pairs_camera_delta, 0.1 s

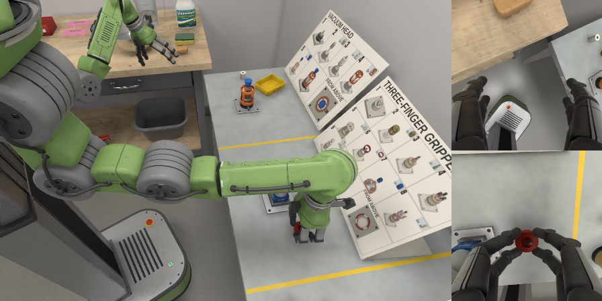R 197 200 665, 1 64 76, 7 76 -64, 17, tips 19 -16 146, 18 17 146, -18 16 146, -18 -16 145. L -271 -371 1041, 31 48 82, 92 7 -39, 126, tips 18 74 147, 18 -74 147, -18 -74 147, -18 74 147. Base. Camera 690, 0 -65 -76

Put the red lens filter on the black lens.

R: position x=-10 y=-53 z=-19 rotation rx=+0.0 ry=-3.2 rz=-3.6 grip=-15 thumb thumb_x=-1 thumb_y=+9 thumb_z=-4 index index_x=+0 index_y=-13 index_z=-5 middle middle_x=+0 middle_y=-15 middle_z=-6 ring ring_x=+0 ring_y=+14 ring_z=-6 | L: position x=+0 y=+0 z=+0 | base forward=+0 left=+0 turn_left=+0.0
